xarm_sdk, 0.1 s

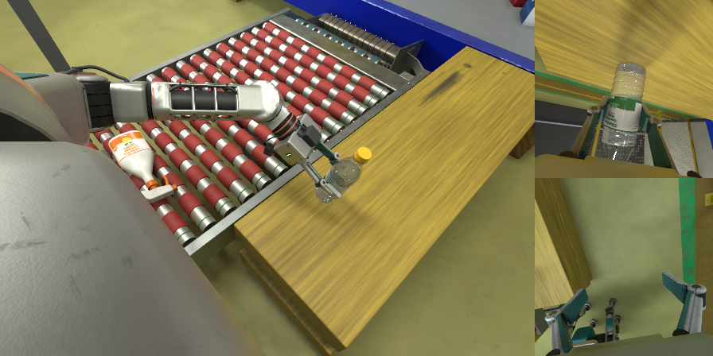R 705 -426 413, 0 0 -100, 0 -100 0, 144. L 681 240 140, 29 -72 -64, 94 34 5, 58. Camera 281 54 724, 39 43 -81, 74 -67 0
right.set_servo_cartesian([705.0, -425.6, 413.4, -180.0, -0.1, -0.1])
right.set_gripper_position(849)
left.set_servo_cartesian([680.6, 240.3, 140.2, 175.8, 50.4, 106.6])
left.set_gripper_position(344)

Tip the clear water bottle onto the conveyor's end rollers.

right.set_servo_cartesian([705.0, -425.6, 413.0, -180.0, 0.0, -0.1])
right.set_gripper_position(850)
left.set_servo_cartesian([665.8, 291.3, 146.4, 175.2, 42.4, 104.2])
left.set_gripper_position(309)
